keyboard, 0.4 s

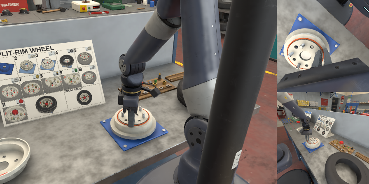R -17 500 686, -1 100 -4, -7 -4 -100, 10. Base. Camera 573, 1 48 88, 100 -2 0

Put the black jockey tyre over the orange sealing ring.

> d2 r23 z3
